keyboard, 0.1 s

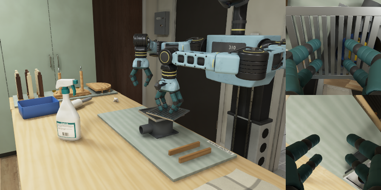R -9 261 1209, 0 100 -2, 97 -1 -25, 39, tips 18 -28 131, 19 28 131, -19 28 131, -19 -27 131. L 108 313 945, 1 100 4, -76 -2 64, 34, tips 19 24 131, 19 -26 131, -19 -26 131, -19 24 131. Base. Camera 458, 0 26 97, 100 0 0

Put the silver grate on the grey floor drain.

R> x1 L> a5 f1 w11 e4 x15
